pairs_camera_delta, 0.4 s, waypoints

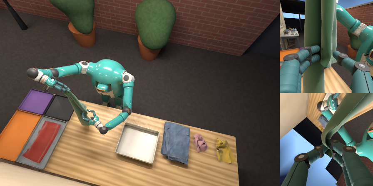R -529 -17 1116, 76 48 44, -28 -36 89, 0, tips 0 -4 145, 12 1 147, -12 3 147. L -477 172 1356, -74 -59 32, 67 -63 39, 29, tips 0 23 145, 12 -23 147, -12 -22 146. Base. Camera 2483, 5 -48 -87

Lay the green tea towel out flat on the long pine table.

R: position x=+0 y=+0 z=+0 thumb thumb_x=+0 thumb_y=+26 thumb_z=-17 index index_x=+0 index_y=-22 index_z=-13 middle middle_x=+0 middle_y=-20 middle_z=-12 | L: rotation rx=+0.0 ry=-0.1 rz=-0.2 grip=-9 thumb thumb_x=+0 thumb_y=-5 thumb_z=+0 index index_x=+0 index_y=+5 index_z=+0 middle middle_x=+0 middle_y=+4 middle_z=+0 | base forward=+0 left=+0 turn_left=+0.0
